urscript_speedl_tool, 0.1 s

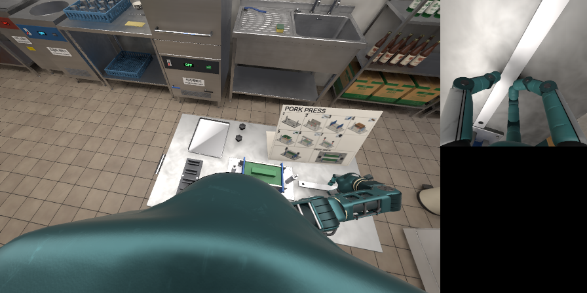R 538 722 150, 0 100 0, -16 0 -99, 17, tips 0 -34 152, 7 4 145, -6 4 149. Base. Camera 741, 0 88 48, 100 0 0

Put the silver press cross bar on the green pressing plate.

speedl(in_tool([0.001, 0.004, -0.001, 0.00, 0.00, 0.00]), a=5)
rq_move(252)
set_thumb([0.000, 0.000, 0.000])
set_index([0.010, 0.000, 0.001])
set_middle([0.000, 0.000, 0.000])
set_base([0.000, 0.000, 0.00])
